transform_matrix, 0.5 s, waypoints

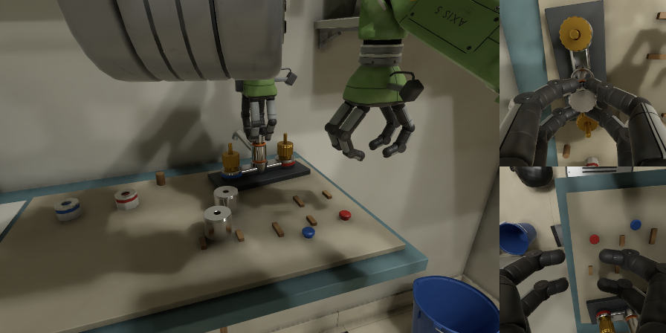R 383 -119 138, 0 0 -100, 0 100 0, 35, tips 19 -26 131, 18 25 131, -18 24 130, -18 -25 131. L 607 12 119, 0 1 -100, -100 -4 0, 5, tips 20 9 144, 18 -12 145, -18 -9 144, -18 10 144. Base. Camera -35 187 336, 89 -21 -41, -24 -97 -3
right matrix: -1.000 -0.001 -0.002 0.383 -0.001 1.000 0.001 -0.119 0.002 0.001 -1.000 0.138; gripper: 0.035; thumb: 0.019 -0.026 0.131; index: 0.018 0.025 0.131; middle: -0.018 0.024 0.130; ring: -0.018 -0.025 0.131
left matrix: 0.040 -0.999 -0.003 0.607 -0.999 -0.040 0.007 0.012 -0.007 0.003 -1.000 0.119; gripper: 0.005; thumb: 0.020 0.009 0.144; index: 0.018 -0.012 0.145; middle: -0.018 -0.009 0.144; ring: -0.018 0.010 0.144
base: 0.000 0.000 0.000

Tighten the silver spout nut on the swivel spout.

right matrix: -1.000 -0.001 -0.001 0.383 -0.001 1.000 0.001 -0.119 0.001 0.001 -1.000 0.138
left matrix: -0.877 -0.481 -0.001 0.606 -0.481 0.877 0.000 0.010 0.000 0.000 -1.000 0.120; gripper: 0.000; thumb: 0.018 -0.014 0.130; index: 0.018 0.025 0.121; middle: -0.018 0.024 0.122; ring: -0.018 -0.024 0.122
